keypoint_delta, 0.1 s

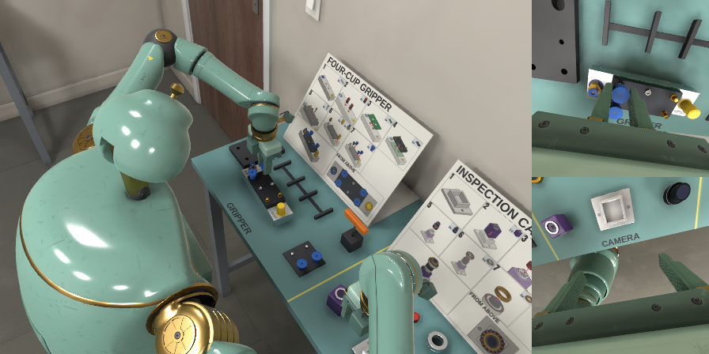R 184 832 372, -1 100 0, 50 0 -87, 110. L -3 951 925, 0 100 1, 44 0 -90, 24. Base. Camera 1828, 0 73 68, 100 0 0

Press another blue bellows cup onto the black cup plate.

R500500500 L500510500496499510506500490
